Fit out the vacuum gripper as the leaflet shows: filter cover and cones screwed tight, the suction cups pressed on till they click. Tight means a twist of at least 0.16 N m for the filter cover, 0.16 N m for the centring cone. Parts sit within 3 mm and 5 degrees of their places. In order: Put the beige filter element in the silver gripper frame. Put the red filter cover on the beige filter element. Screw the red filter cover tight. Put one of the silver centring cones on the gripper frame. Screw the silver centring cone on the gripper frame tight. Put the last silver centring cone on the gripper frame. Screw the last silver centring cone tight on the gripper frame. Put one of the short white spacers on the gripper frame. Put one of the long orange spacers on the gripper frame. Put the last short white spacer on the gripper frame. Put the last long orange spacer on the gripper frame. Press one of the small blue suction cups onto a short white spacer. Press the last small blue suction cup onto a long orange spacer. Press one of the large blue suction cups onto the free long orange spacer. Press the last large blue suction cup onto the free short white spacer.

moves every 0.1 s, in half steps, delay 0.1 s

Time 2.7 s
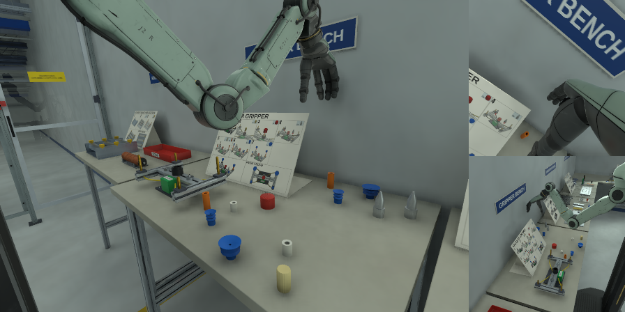C515 R566509440496600497570505572115t519487648i527625649m505626650r484626645e489507387

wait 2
Ri501500500m501500500r500488501
Ri502500500m502500500r500451492
Ri503500500m502500500r502430465
Rm502500500r503441438
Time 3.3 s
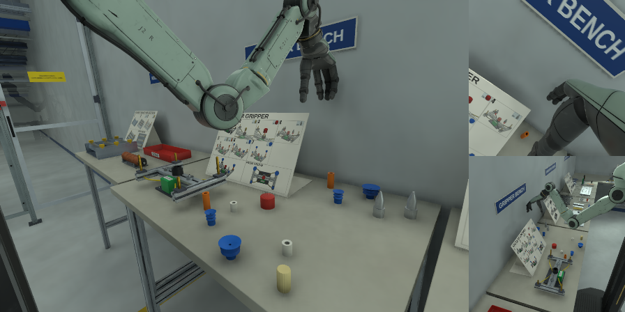C515 R566509440496600497570505572115t519487648i529625649m507626650r483575635e489507387

Rr503473445
Rr501495471
Rr500500491
Rt500501500m500499500
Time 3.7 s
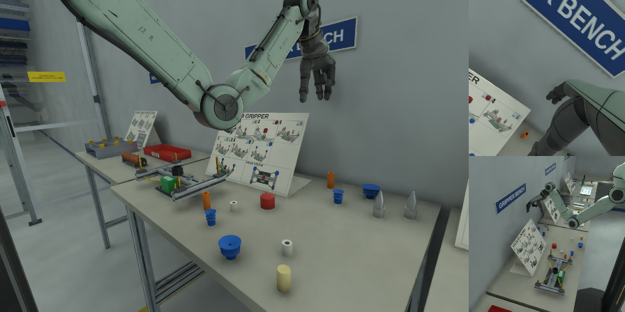C515 R566509440496600497570505572115t519487647i530625649m508626650r486548581e489507387

R489504491500502500500r500500499
R472508478500506500500
R455516466500508500500
R442520455500510500500
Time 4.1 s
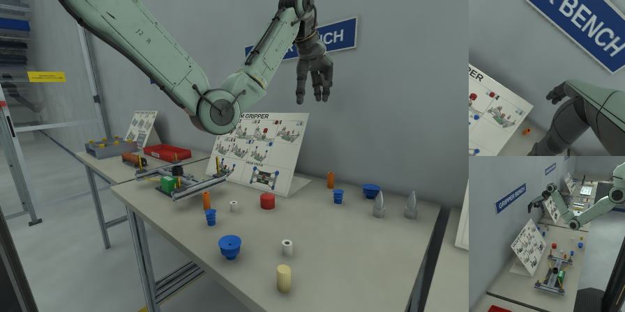C515 R560511436496600498572504569115t520488648i530625649m508625650r487548580e484511385

R434524449500512500500
R433524447500514502500
R433524447498514502500
R433524445498514502500
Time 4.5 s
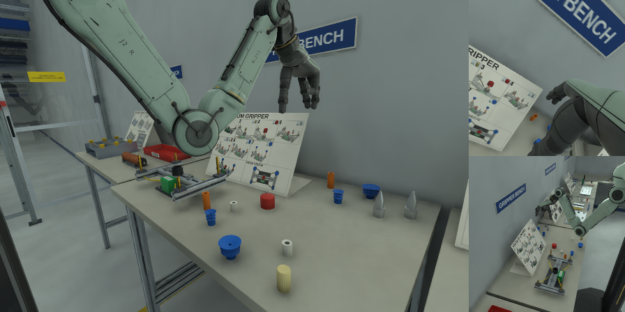C515 R545516424496600499579504561115t519488648i530625649m508625650r487548580e471521377

R435524447498512502500
R440520451498512502500
R457514465498508502500
R483508485498504502500
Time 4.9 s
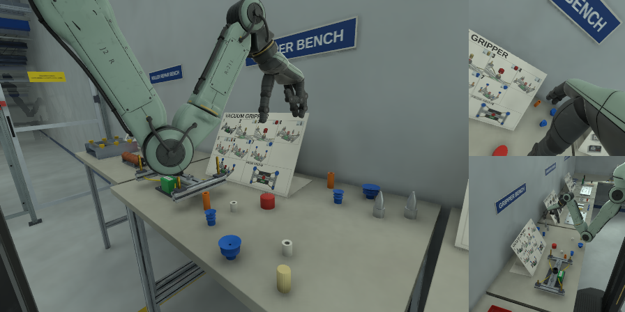C515 R533520413496600499584504554115t519488648i530625649m508625650r487548580e459527371

hold
hold
hold
hold
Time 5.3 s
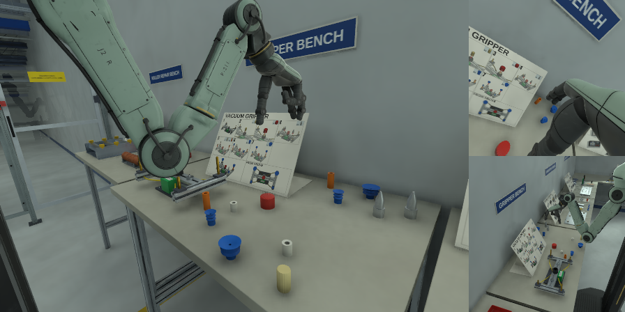C515 R533521413495600499584505554115t519488648i530625649m508625650r487548580e459527371

hold
hold
R500494500
R500480500e500482500
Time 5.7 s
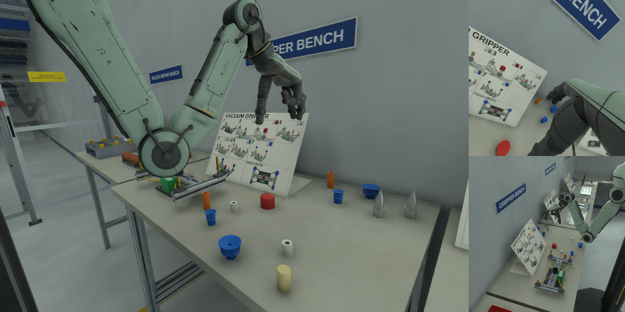C515 R532520413495600498584505554115t519488648i530625649m508625650r487548580e459527371

R500464500e498464498
R500454500e500456500
R498450500e506456503
R500454500e504458502
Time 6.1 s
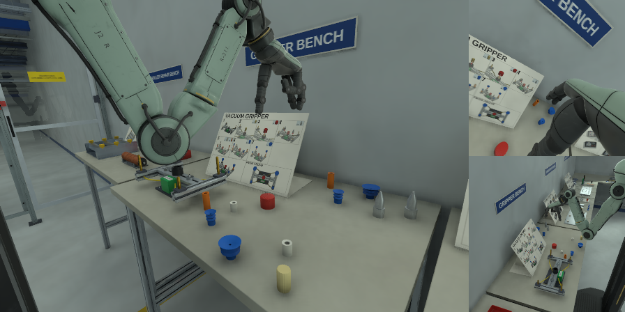C515 R532510413495600499584505554115t519488648i530625649m508625650r487548580e460518372

R502458500e502458500
R500460500e500458500
R500462500e498460498
R500470500e490464495
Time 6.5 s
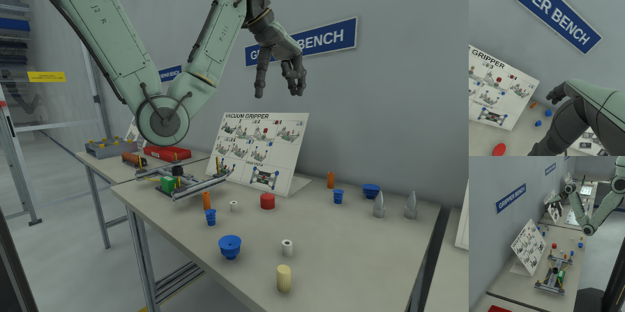C515 R532501413495600498584505554115t519488648i530625649m508625650r487548580e460509372

R500484500e490478495
hold
hold
hold
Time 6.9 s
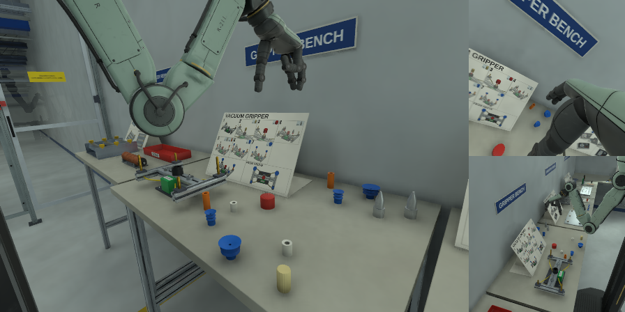C515 R532500413495600498584505554115t519488648i530625649m508625650r487548580e459506371

hold
hold
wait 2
R500500500 B500500501
B500500505
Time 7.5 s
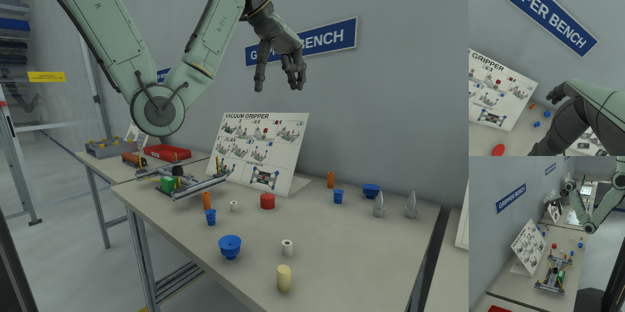C515 R532499413495600498584505554115t519488648i530625649m508625650r487548580e459506371

B500500510
B500500517
B500500523
R498500502 B500500528
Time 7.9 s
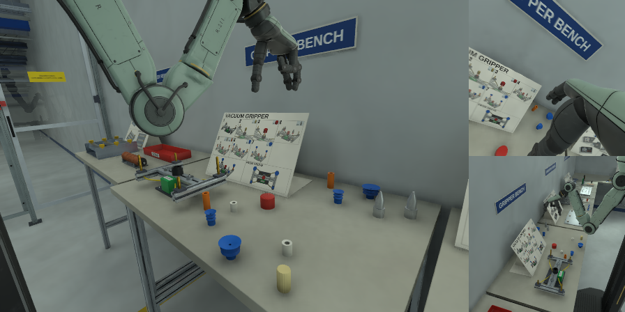C515 R529499419495600498581505558115t519488648i530625649m508625650r487548580e457506373

B500500532
B500500537
B500500542
B500500547
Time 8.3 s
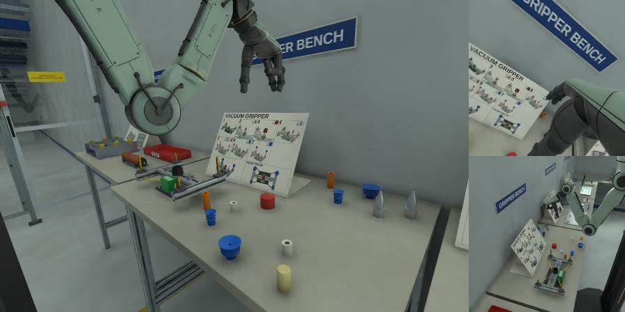C515 R519499431495600498574505567115t519488648i530625649m508625650r487548580e453506378

B500500551
B500500555
R498500500 B500500558
B500500560
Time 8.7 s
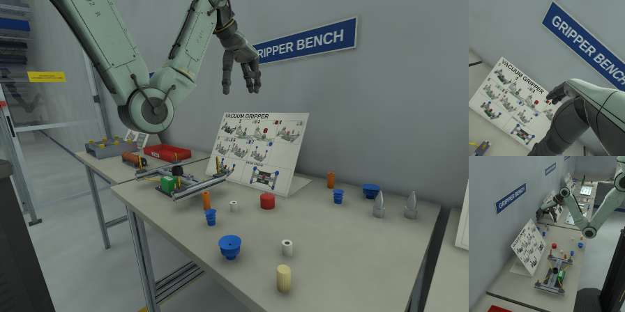C515 R503499448496600497562505578115t519488648i530625649m508625650r487548580e447506384

B500500563
B500500565
B500500567
B500500568
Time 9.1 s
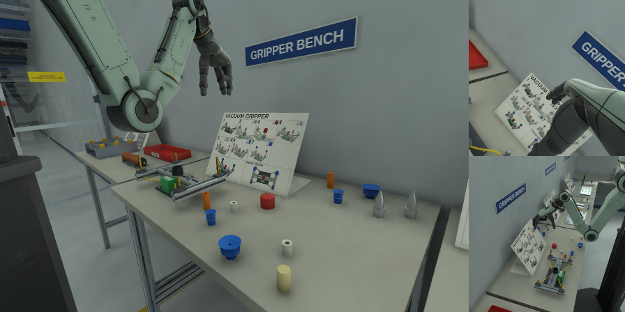C515 R480500463497600496545505589115t519488647i530625649m508625650r487548580e438506390

B500500568
B500500568
B500500568
B500500567
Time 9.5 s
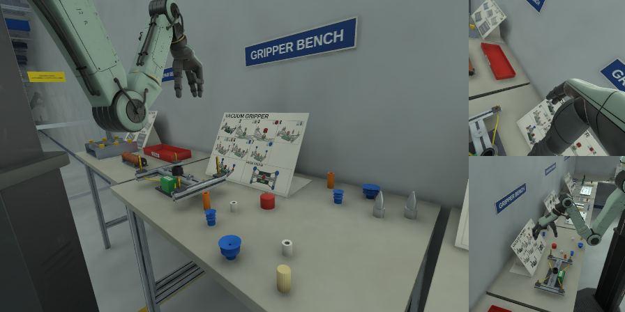C515 R452500475497600495525505597115t519488648i530625649m508625650r487548580e427506394

B500500565
B500500564
B500500562
B500500558
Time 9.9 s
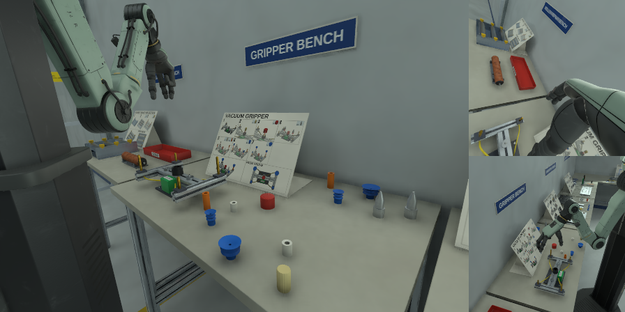C515 R425499480498600495506505600115t519488648i530625649m508625650r487548580e417506395

B500500555
B500500552
B500500548
B500500543
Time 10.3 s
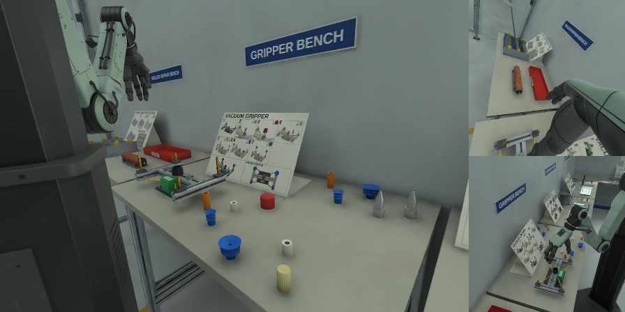C515 R401499479499600495488505599115t519488648i530625649m508625650r487548580e408506395

B500500538
B500500534
B500500529
B500500523
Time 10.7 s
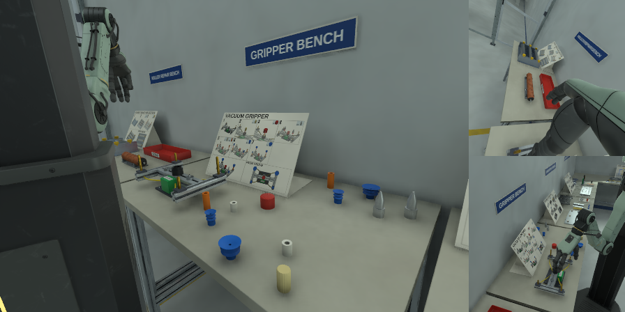C515 R388499478500600495479505598115t519488648i530625649m508625650r487548580e402506394

B500500517
R502500502 B500500512
B500500506
B497500502
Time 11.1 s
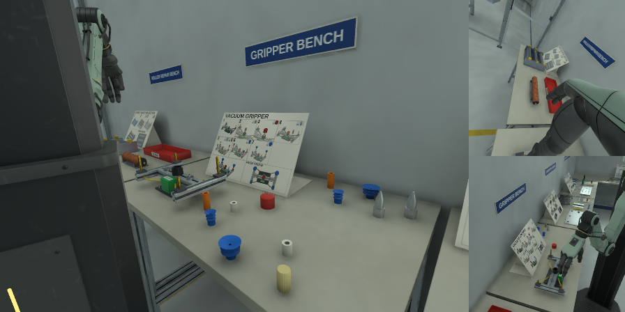C515 R383500477500600495475505597115t519488648i530625649m508625650r487548580e400506394

B488500500
R502498498 B475500499
B463500499
B455500499
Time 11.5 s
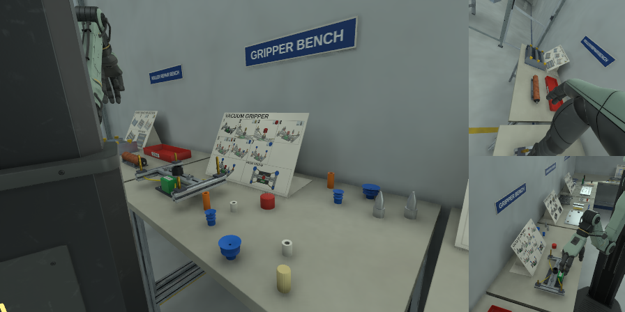C515 R387500469500600494475506597115t519488648i530625649m508625650r487548580e405506385

B450500499
B448500500
B451500500
B458500500
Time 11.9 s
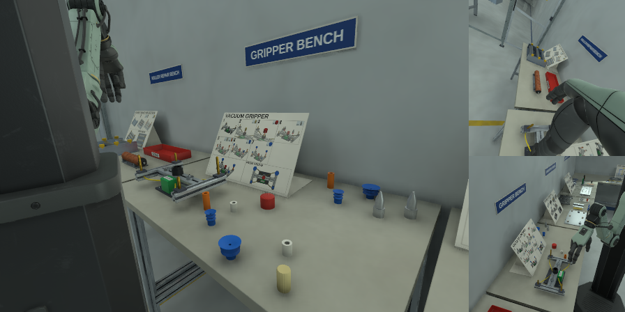C515 R398499448500600495475505597115t519488648i530625649m508625650r487548580e415506365

B468500500
B480500500
B492500499
B499500495
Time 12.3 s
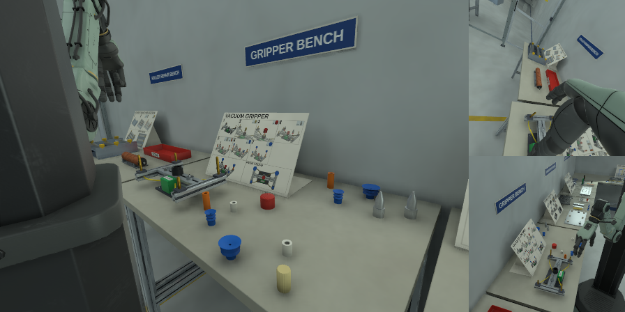C515 R403499438500600495475504597115t519488648i530625649m508625650r487548580e420506356

B501500487
B500500479
B500500471
R506496496 B500500463
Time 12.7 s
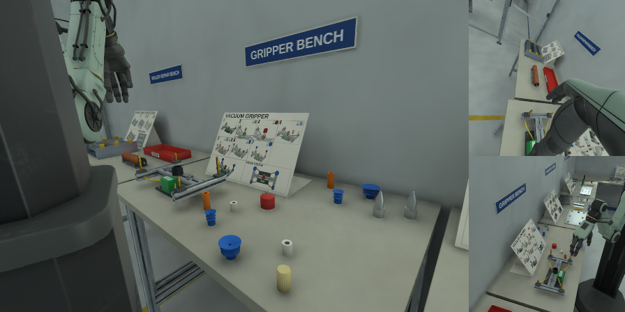C515 R410499441500600495481505598115t519488648i530625649m508625650r487548580e423506357

B500500456
R500502502 B500500451
B500500446
B500500442
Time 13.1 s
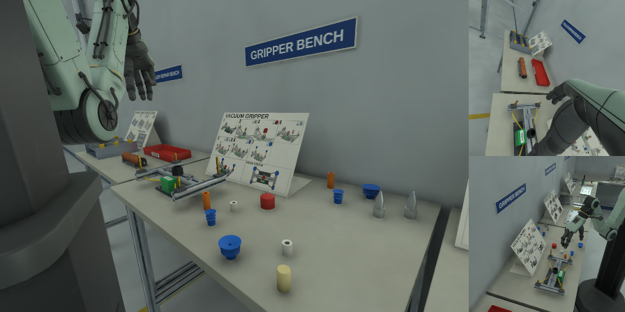C515 R435500443499600495498505600115t519488648i530625649m508625650r487548580e431506358

B500500438
B500500436
B500500435
R500500502 B500500435
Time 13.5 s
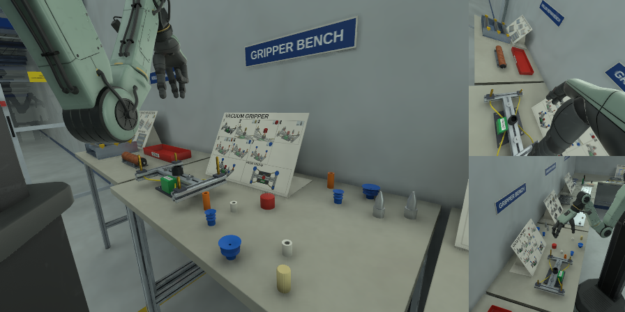C515 R459499440498600495515505599115t519488648i530625649m508625650r487548580e441506357

B500500437
B500500439
B500500442
B500500446
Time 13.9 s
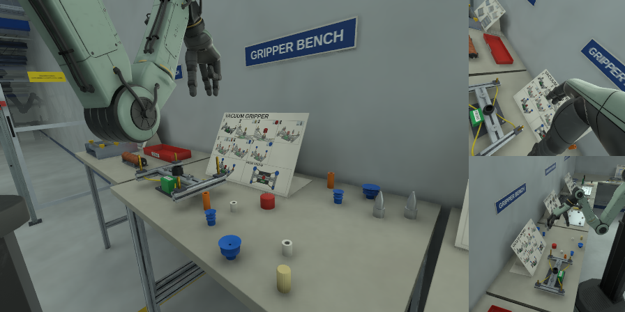C515 R484499433497600496534505594115t519488648i530625649m508625650r487548580e451506355

B500500451
B500500457
R498500500 B500500464
R498500500 B500500472
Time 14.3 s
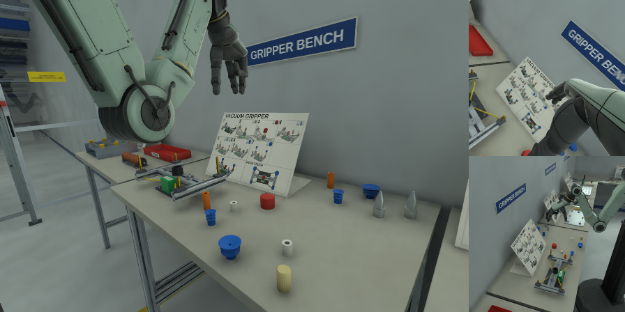C515 R501499425496600496546505589115t519488648i530625649m508625650r487548580e458506352

B500500479
B500500487
R498500502
hold
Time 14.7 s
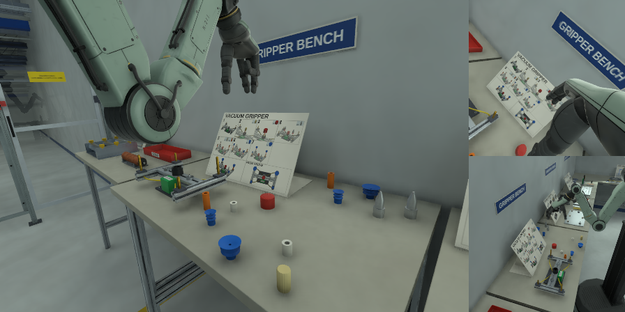C515 R506499422496600496550505586115t519488648i530625649m508625650r487548580e460506351

R498500500
hold
hold
hold
hold
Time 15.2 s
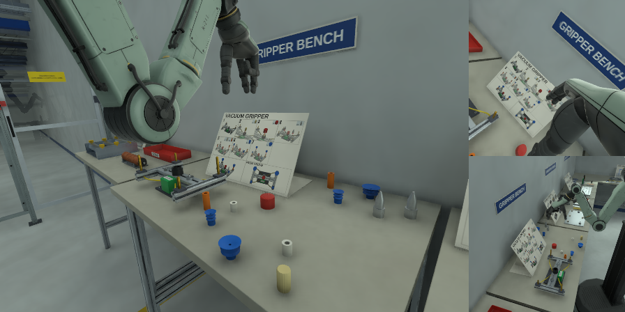C515 R506499422496600496550505586115t519488648i530625649m508625650r487548580e460506351

hold
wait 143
R507514481500506500500t500507501i500495501m500498500
R515532461500510500500t500510501i500492501m500494500
R519546442500514500500t500512501i500490500m500491500
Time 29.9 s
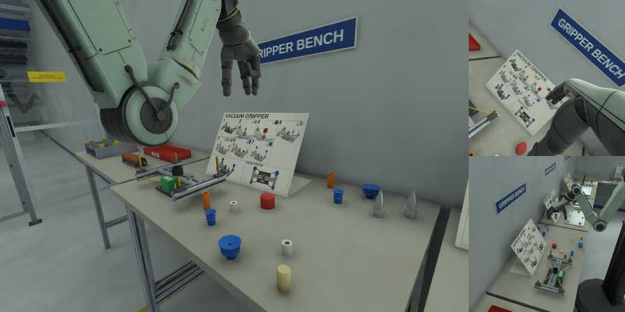C515 R507503418496600496553505584108t520494648i530620650m508622650r487548580e457507346

R524554428500518500500t500511500i500490500m500490500
R526562422500520500500t500511500i500490500m500489500
R526564424500520498500t500511500i500490500m500489500
R526564426500522498500t500511500i500489500m500489500
